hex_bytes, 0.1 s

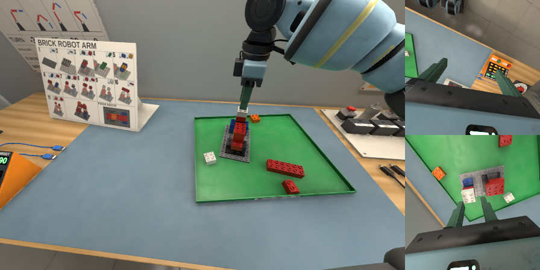R 126 220 362, 0 100 1, -22 1 -98, 38. L -364 47 58, 0 100 0, -100 0 -9, 110. Base. Head -5 45. Camera 367, 0 71 70, 100 0 0

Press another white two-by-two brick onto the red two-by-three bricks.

7808C77E380080174AA31800800800800800800000800800800800800
